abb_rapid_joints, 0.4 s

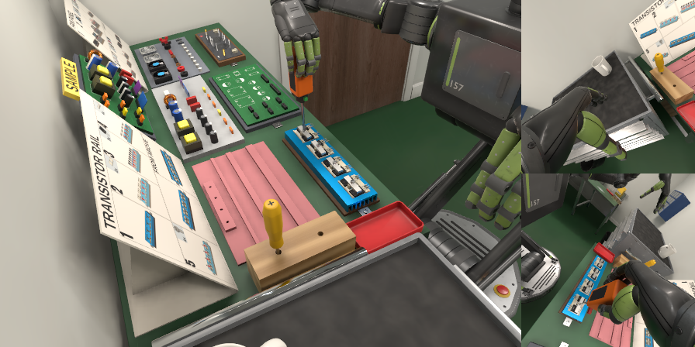R joints 101 65 -68 104 127 -89 -35, 378 -234 1022, 1 1 -100, 10 99 1, 36, tips 12 19 124, 21 70 125, 4 71 126, -12 71 122, -27 66 109. L joints 102 50 -46 97 76 -115 38, 457 288 1124, 0 0 -100, -100 0 0, 96, tips 15 12 123, 21 -106 124, 4 -106 125, -13 -107 122, -28 -104 102. Torso joints 275. Base. Camera 814 425 1431, -30 -67 -68, -87 49 -10
T_ROB_R: MoveAbsJ [100.8,65.5,-67.9,104.3,126.9,-89.3,-34.9], vmax, fine, tool0;
T_ROB_R: g_MoveTo 35.6;
T_ROB_R: Set_thumb [12.3,19.5,123.9];
T_ROB_R: Set_index [20.5,69.6,125.2];
T_ROB_R: Set_middle [4.3,70.5,125.6];
T_ROB_R: Set_ring [-12.5,71.4,121.7];
T_ROB_R: Set_little [-27.4,66.0,109.4];
T_ROB_L: MoveAbsJ [102.1,50.1,-46.4,97.5,76.2,-115.0,38.3], vmax, fine, tool0;
T_ROB_L: g_MoveTo 96.0;
T_ROB_L: Set_thumb [15.0,12.0,123.1];
T_ROB_L: Set_index [21.1,-105.6,124.2];
T_ROB_L: Set_middle [4.0,-106.2,125.3];
T_ROB_L: Set_ring [-12.6,-106.9,121.5];
T_ROB_L: Set_little [-28.1,-104.4,102.2];
Set_torso [274.5];
Set_base [0.0,0.0,0.0];

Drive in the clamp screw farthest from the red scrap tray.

T_ROB_R: MoveAbsJ [100.1,65.9,-68.3,104.7,126.6,-88.8,-35.1], vmax, fine, tool0;
T_ROB_R: g_MoveTo 20.0;
T_ROB_R: Set_thumb [20.7,62.2,107.5];
T_ROB_R: Set_index [20.1,50.8,119.7];
T_ROB_R: Set_middle [4.4,56.6,121.3];
T_ROB_R: Set_ring [-12.2,65.1,120.3];
T_ROB_R: Set_little [-27.3,66.7,109.4];
T_ROB_L: MoveAbsJ [102.1,50.0,-46.5,97.4,76.2,-115.0,38.3], vmax, fine, tool0;
Set_base [0.1,-0.2,0.0];
